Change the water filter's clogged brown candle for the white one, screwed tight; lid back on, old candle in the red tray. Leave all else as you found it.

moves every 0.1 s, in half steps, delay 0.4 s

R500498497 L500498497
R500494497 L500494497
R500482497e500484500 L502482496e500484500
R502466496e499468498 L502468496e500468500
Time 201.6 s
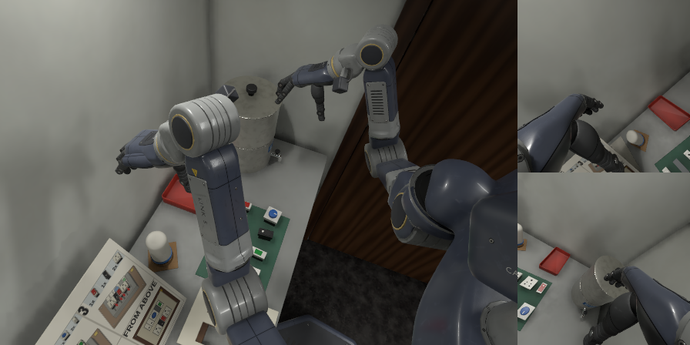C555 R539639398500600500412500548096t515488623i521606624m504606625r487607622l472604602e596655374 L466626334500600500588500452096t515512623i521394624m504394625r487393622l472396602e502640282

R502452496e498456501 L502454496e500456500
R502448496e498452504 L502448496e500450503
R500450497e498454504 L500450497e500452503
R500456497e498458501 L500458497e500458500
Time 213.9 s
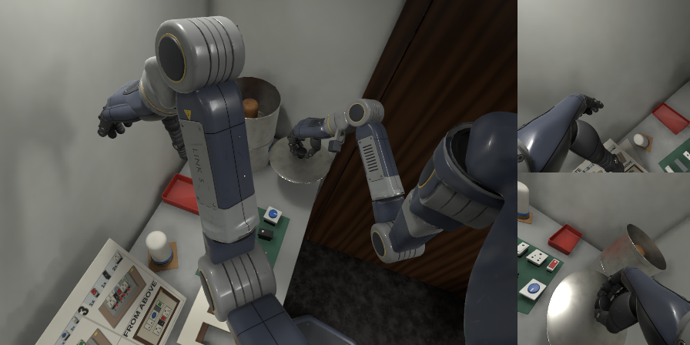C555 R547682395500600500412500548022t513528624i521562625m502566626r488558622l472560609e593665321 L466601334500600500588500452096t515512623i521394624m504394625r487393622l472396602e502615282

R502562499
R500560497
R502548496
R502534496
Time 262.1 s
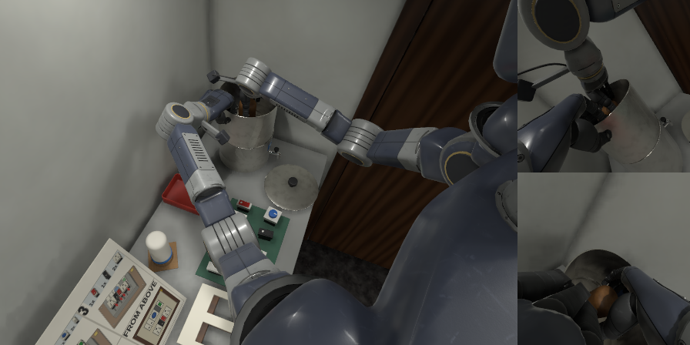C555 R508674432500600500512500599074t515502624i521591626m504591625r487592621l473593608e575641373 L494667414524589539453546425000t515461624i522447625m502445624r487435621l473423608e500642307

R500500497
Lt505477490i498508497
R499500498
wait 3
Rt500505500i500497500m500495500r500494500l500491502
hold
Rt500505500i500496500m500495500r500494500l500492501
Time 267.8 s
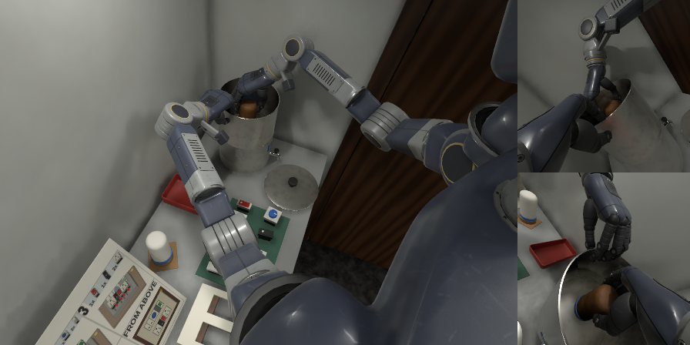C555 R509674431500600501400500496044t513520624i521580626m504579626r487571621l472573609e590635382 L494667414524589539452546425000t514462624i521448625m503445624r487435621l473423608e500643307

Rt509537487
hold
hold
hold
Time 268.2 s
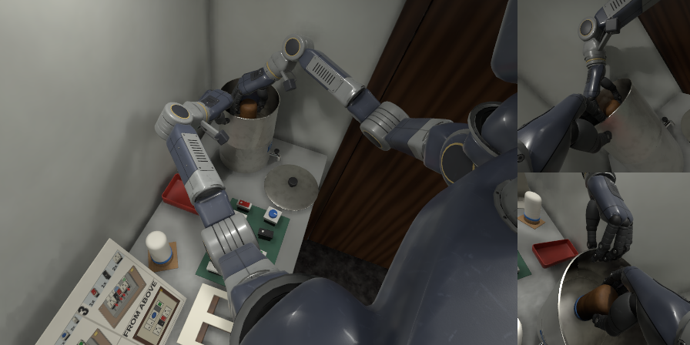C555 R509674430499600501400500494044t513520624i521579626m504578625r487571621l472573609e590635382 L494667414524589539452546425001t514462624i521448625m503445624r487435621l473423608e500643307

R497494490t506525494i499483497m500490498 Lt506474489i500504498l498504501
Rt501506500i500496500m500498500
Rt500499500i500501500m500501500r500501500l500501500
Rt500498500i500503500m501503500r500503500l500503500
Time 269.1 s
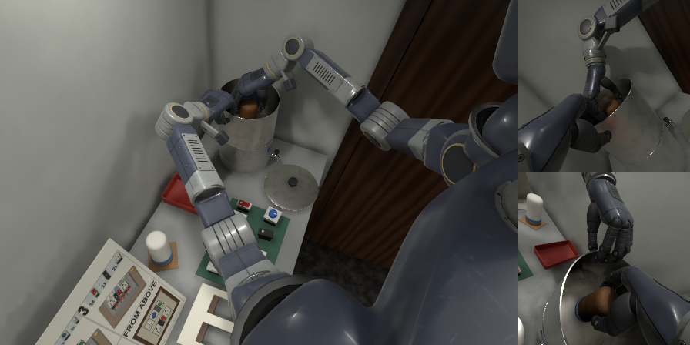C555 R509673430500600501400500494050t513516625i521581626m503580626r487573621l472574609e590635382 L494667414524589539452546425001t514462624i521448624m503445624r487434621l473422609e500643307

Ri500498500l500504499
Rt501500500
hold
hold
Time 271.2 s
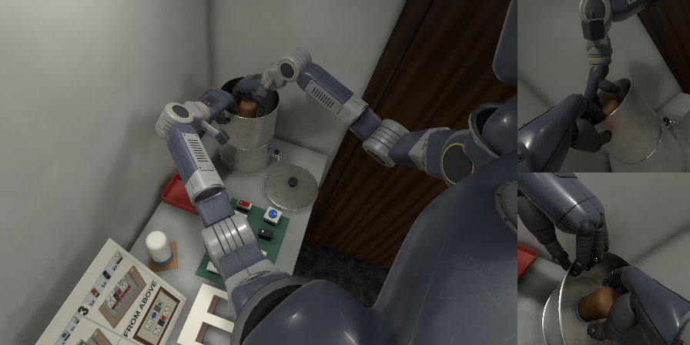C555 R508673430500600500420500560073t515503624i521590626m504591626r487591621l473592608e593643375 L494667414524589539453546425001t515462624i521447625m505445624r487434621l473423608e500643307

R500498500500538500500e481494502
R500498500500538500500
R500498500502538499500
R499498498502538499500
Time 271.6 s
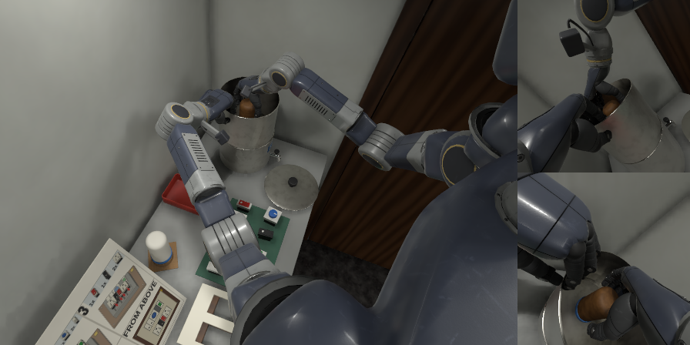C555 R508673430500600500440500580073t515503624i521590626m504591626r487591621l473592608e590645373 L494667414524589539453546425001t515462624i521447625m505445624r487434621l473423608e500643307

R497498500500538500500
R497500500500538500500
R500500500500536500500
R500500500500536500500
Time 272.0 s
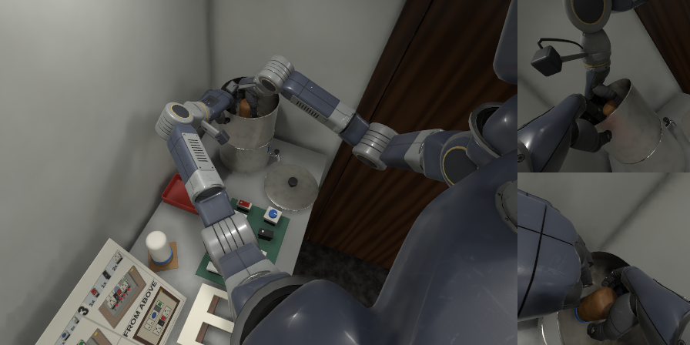C555 R508673431500600500466500594073t515503624i521590626m504591626r487591621l473592608e585644373 L494667414524589539453546425001t515462624i521447625m505445624r487434621l473423608e500642307

R501498502502530499500
R500498500502520499500
R499500498500510500500
hold
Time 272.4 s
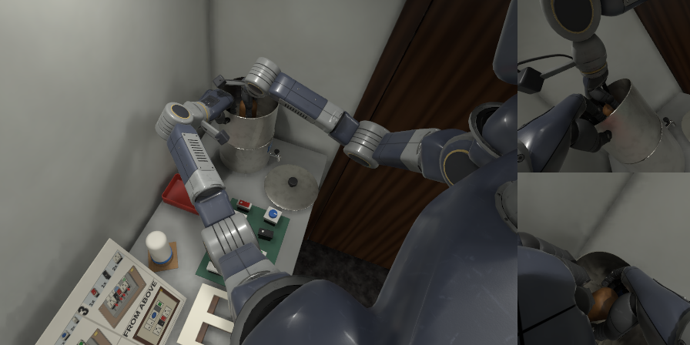C555 R508673431500600500494500600073t515503624i521590625m504591626r487591621l473592608e579643373 L494667414524589539453546425001t515462624i521447625m505445624r487434621l473423608e500642307

hold
R500498497500500500500
Rt500506501i500496500m500496500r500495500l500493501
Rt500507501m500495500l500492501
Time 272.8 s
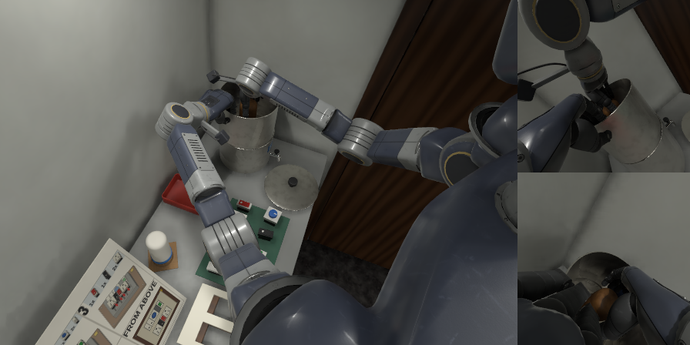C555 R508673432500600500511500599073t515503624i521590626m504591626r487591621l473592608e575641373 L494667414524589539453546425001t515462624i521447625m505445624r487434621l473423608e500642307

Rt500506500i500495500m500495500r500495500l500493501
Ri500495500m500495500r500495500l500495500
Rt500503500i500495500m500495500r500495500l500495500
Rt500504500i500495500m500495500r500495500l500496500
Rt500504500i500495500m500495500r500495500l500495500
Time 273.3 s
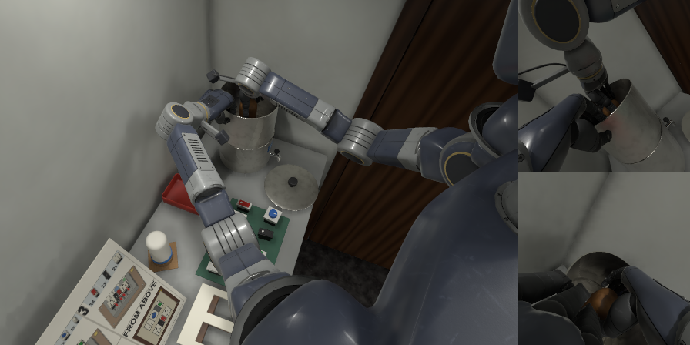C555 R508673432500600500511500599064t515508625i521587625m504587626r487587621l473585609e575641373 L494667414524589539453546425001t515462624i521447625m505445624r487434621l473423608e500642307

Rt500504500i500495500m500495500r500495500l500495500
Rt500499500i500495500m500494500r500495500l500496500
Ri500495500m500494500r500495500l500495500
Ri500498500m500499500r500495500l500495500
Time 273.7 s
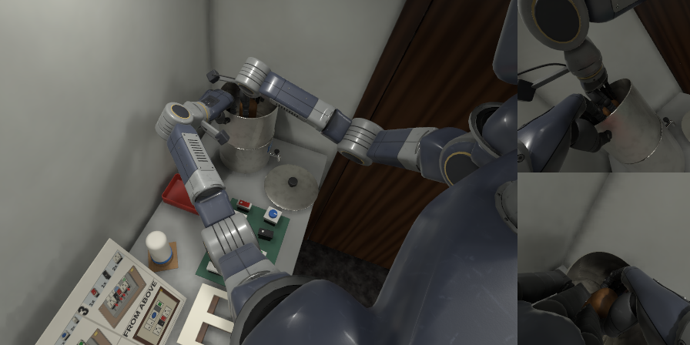C555 R508673432500600500511500599053t515512625i521581625m504581626r487581621l473579609e575641373 L494667414524589539453546425001t515462624i521447625m505445624r487434621l473423608e500642307

Rt500516498i500493499m500496498r500496500l500499500
R500498497t502531494i499486497m501492497
Rt503541488i499479494m501488496
Rt503539488
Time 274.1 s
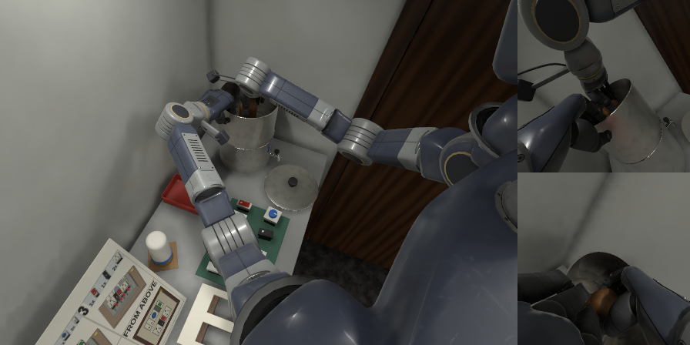C555 R508673432500600500511500599049t515512625i521575626m504576626r487574621l472573609e575641373 L494667414524589539453546425001t515462624i521447625m505445624r487435621l473423608e500642307

Rt503540487i499477494m500485496r500497500l500497500
hold
Rl500498500 Lt506476489l500504500
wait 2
R502498499500492500500
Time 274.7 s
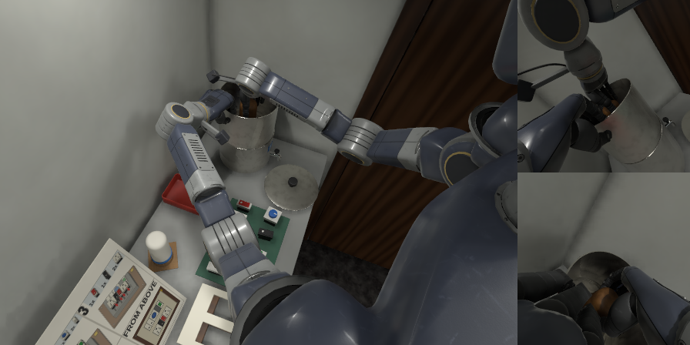C555 R508673432500600500511500599045t515516624i521575625m504576625r487570621l472572609e575641373 L494667414524589539453546425000t515461624i521447625m505445624r487435621l473423608e500642307

R500498497500484500500
R500498497500474500500e522504506
R499498496500466500500
R499498496500462500500
R499498496500460500500
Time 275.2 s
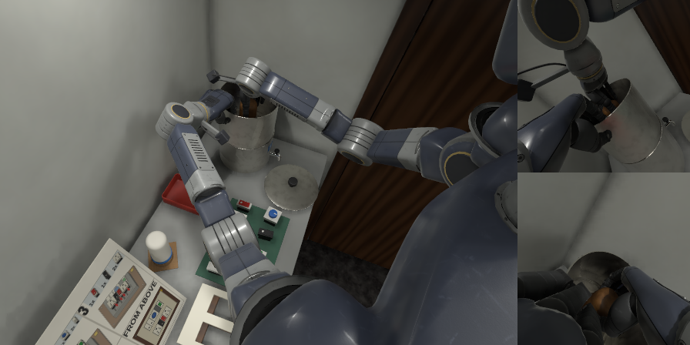C555 R507673432500600500510500599044t515516624i521575625m503576625r487569621l472570609e576641373 L494667414524589539453546425000t515461624i521447625m505445624r487435621l474423608e500642307

R501498494500460500500
R501498494500462500500
R501498494500462500500i500475493
R502498496500462500500
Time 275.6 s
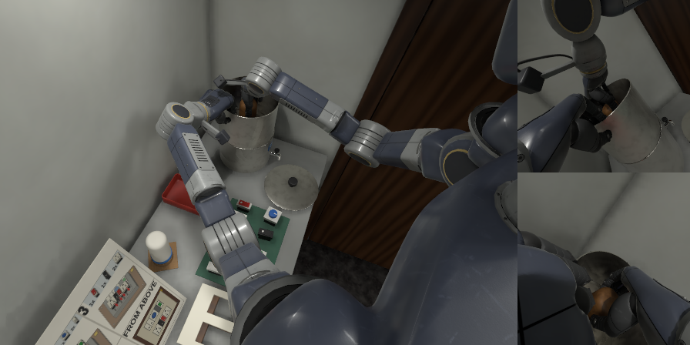C555 R507673432500600500485500599044t516517624i521575626m503576626r487568621l472570609e581643373 L494667414524589539453546425000t515461624i521447625m505445624r487435621l474423608e500643307

R502498496500462500500
R502496496500462500500e520492510
R503496495500462500500t501538488m501484496
R503496495500462500500
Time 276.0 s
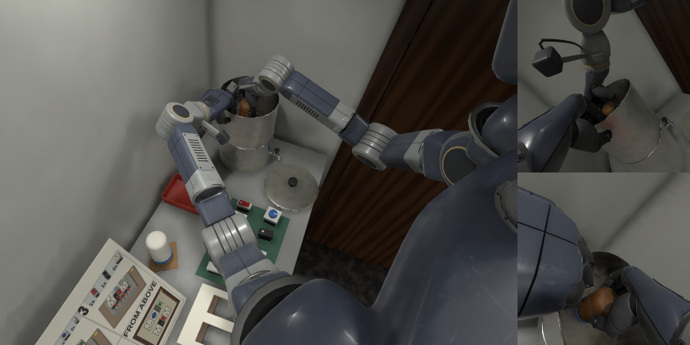C555 R508673431500600500457500590044t516517624i521576626m503576626r487569621l472570609e587645373 L494667414524589539453546425000t515461624i521447625m505445624r487435620l474423608e500643307

R503496495497462500500
R503496495497462500500
R503496495500462500500
R503496495500462500500
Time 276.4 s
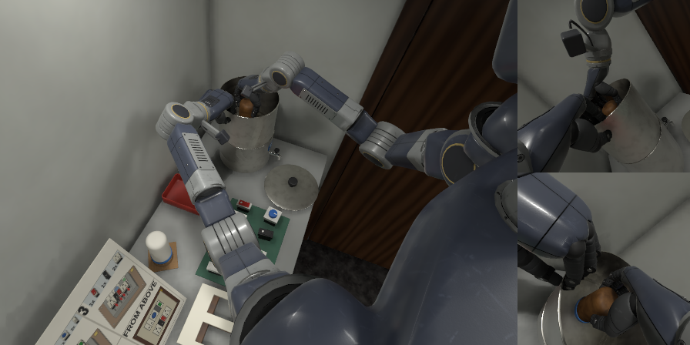C555 R508673431500600501433500574044t516517624i522576626m503577626r487569621l472570609e591644374 L494667414524589539453546425000t515461624i521447625m505445624r487435620l474423608e500642307

R503496495499462498500t503538488i498475493m501483495r501495499
R503496495499462498500
R505496496499462498500
R505496496499462498500
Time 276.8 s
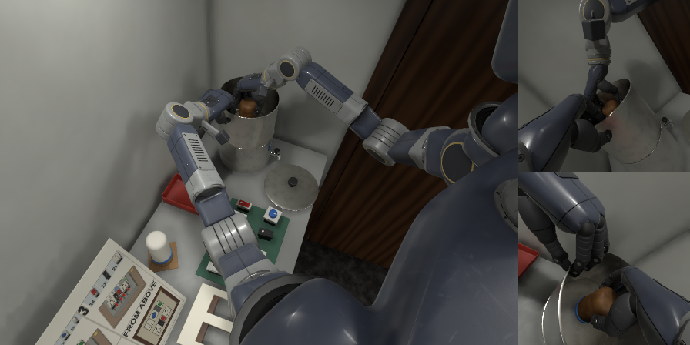C555 R508673431500600501414500552044t515517624i522576626m504577626r487569622l472570609e593643376 L494667414524589539453546425000t515461624i521447625m505445624r487435620l474423608e500642307

R505496496499462498500
R505494496499464498500
R503494495499470498500
R503496495499478498500
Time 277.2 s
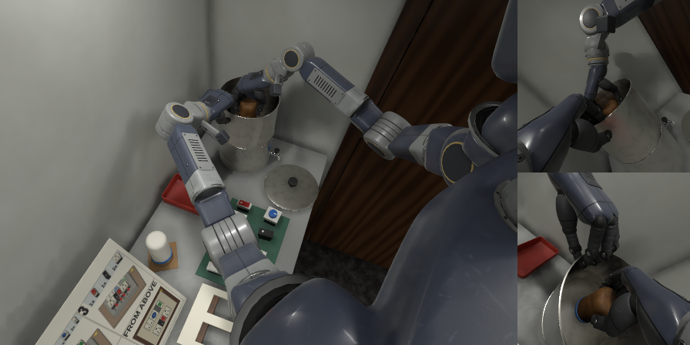C555 R508673431500600501403500525044t515517624i522576626m504577626r488567621l472570609e593639379 L494667414524589539452546425000t515461624i521447625m505445624r487435621l474423608e500642307

R503496495500488500500
hold
R503496495499500498500
hold
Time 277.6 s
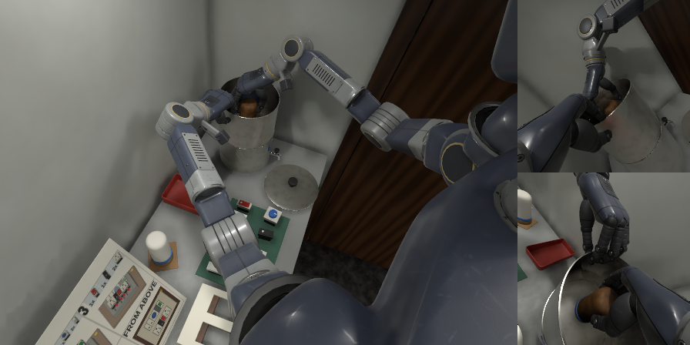C555 R508673431500600500400500502044t515517624i522576626m504577626r488567621l472570609e590635382 L494667414524589539452546425000t515461624i521447625m505445624r487435621l474423608e500642307

R502494496
hold
R502492496
R502490496
R501488494
Rt504538488
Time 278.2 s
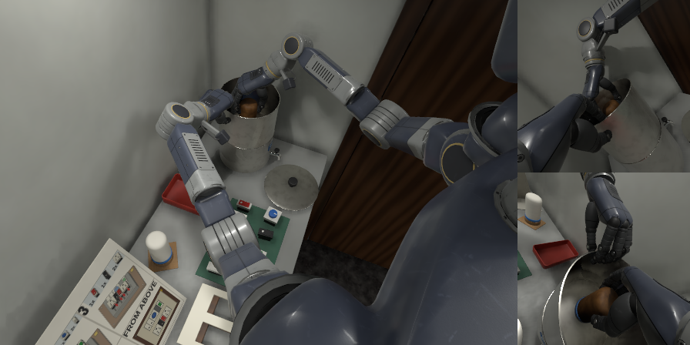C555 R509673430500600500400500494044t515517624i522576626m504577626r488567621l472570609e589634382 L494667414524589539452546425000t515461624i521447625m505445624r487435621l474423608e500642307

hold
hold
R501494494
R501496494
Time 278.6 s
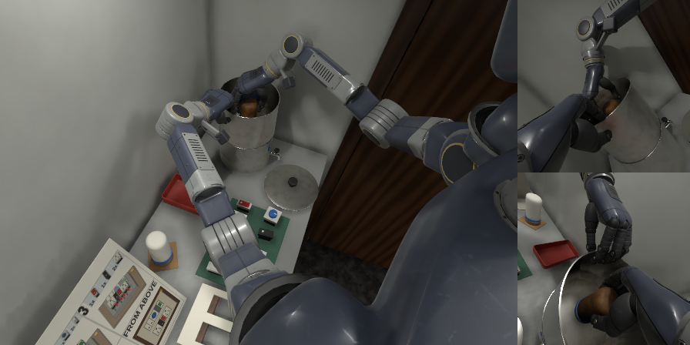C555 R509673430500600500400500494044t515517624i522576626m504577626r488567621l472570609e589634382 L494667414524589539453546425000t515461624i521447625m505445624r487435621l474423608e500642307

R501500494
R499502496
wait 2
Rt502530493i499481496m501488497r500498500
R499500496t501510499i499494499m500496499r500499500
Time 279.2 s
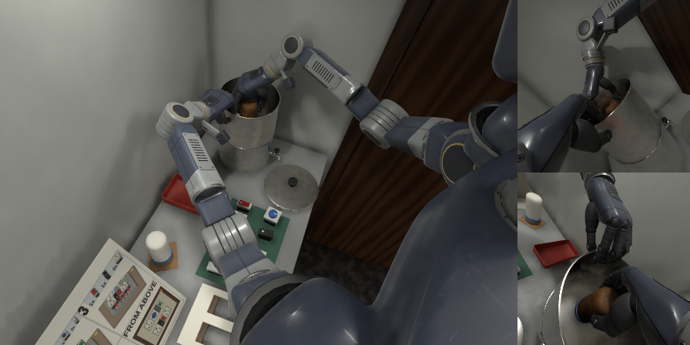C555 R509673430500600500400500494044t516517624i522575626m504576626r488567621l472570609e589634382 L495667414524589539452546425000t515461624i521447625m505445624r487435621l474423608e500642307

Rt500499500i500501500m500501500r500501500l500501500
Rt500499500i500502500m500502500r500503500l500503500
Rt500498500i500503500m500503500r500504500l500504500
Rt500497500i500504500m500504500r500505500l500505500
Rt500490499i500512499m500512499r501515500l500516500
Rt500488500i500513500m500515499r501524499l500518499
Rt500491500i500508500m500508500r500518500
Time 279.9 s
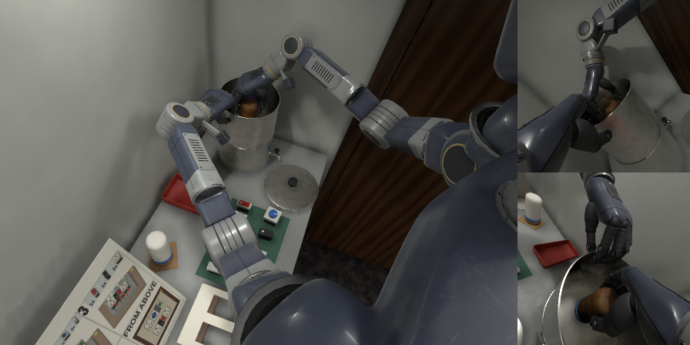C555 R509673430500600500400500494049t515514625i522577626m504578626r488568622l472571609e589634382 L495667414524589539452546425000t515461624i521447625m505445624r487435621l474423608e500642307

Rt500497500m500501500r499507500 Lt505476490i499507497m500513492r501505498l498503501
hold
Rl500501500
Rr500499500
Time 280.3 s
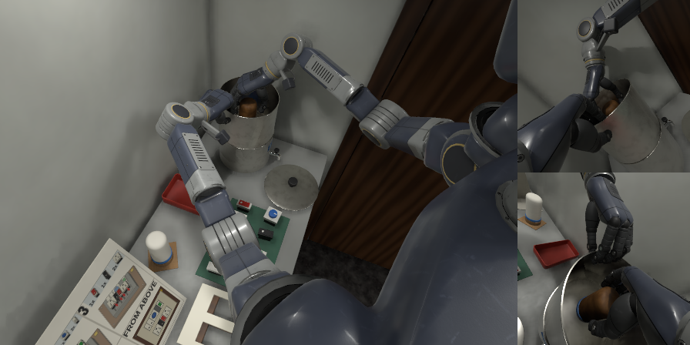C555 R509674430500600500400500494069t515506624i522589625m504590625r488585622l472588609e589634382 L494667414524589539453546425000t515461624i521447625m505445624r487435620l474423608e500642307

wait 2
R499498496500508500500i499500500
R499498496500518500500e512506499
R500498497500526500500
R499496498500534500500
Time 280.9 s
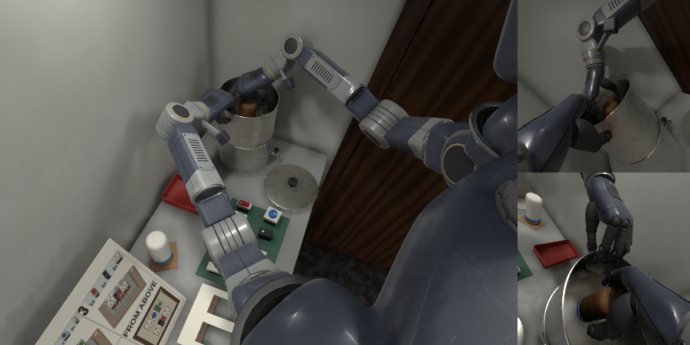C555 R509673430500600500400500494074t515503624i522591626m504591625r487591622l472592608e589634382 L494667414524589539453546425000t515461624i520447625m504445624r488435620l473423609e500642307

R499498498500538500500
R499498498500538500500
R499498498502538499500
R498498497502538499500
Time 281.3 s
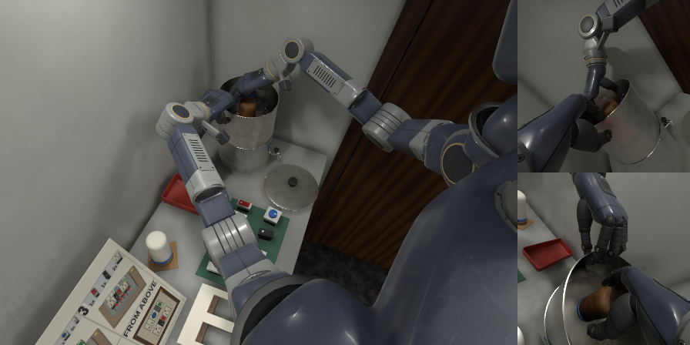C555 R509673430500600500400500509074t515503624i521591625m504591625r487591622l472592608e591636381 L494667414524589540453546425000t515461624i520447625m504445624r488435620l473423609e500643307

R498500497500538500500
R496498498501538502500
R496498498500538500500
R499498498502538499500
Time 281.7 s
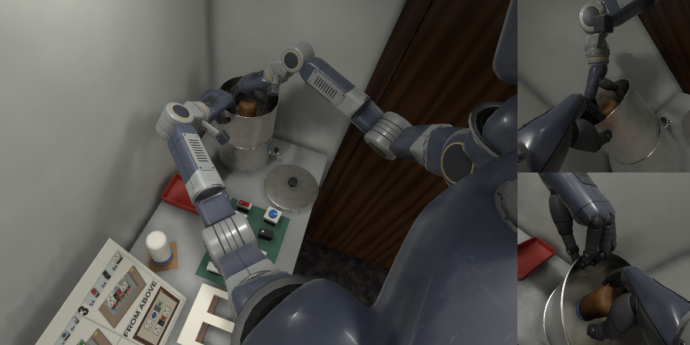C555 R508673430501600500407501538074t515503624i521591625m504591625r487591622l472592608e593640378 L494667414524589539453546425000t515461624i520447625m504445624r488435620l473423609e500643307

R499498498502538499500
R498500497500538500500
R499498498500538500500
R499498498500538500500e484496502
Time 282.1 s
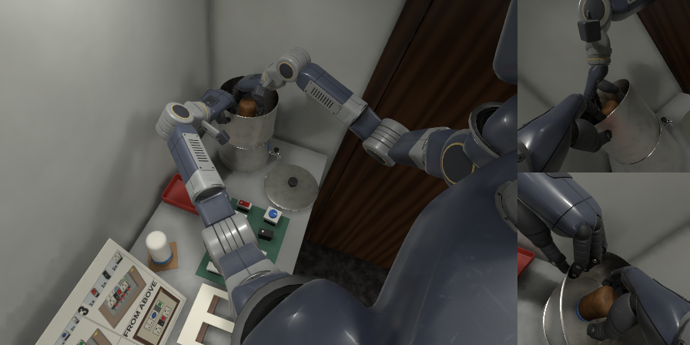C555 R508673431500600500422500563074t515503624i521591625m504591625r487591622l472592608e593643376 L494667414524589539453546425000t515461624i520447625m504445624r488435620l473423609e500643307

R497498500500538500500
R497498500502538499500
R497498500502538499500
R497498500500538500500
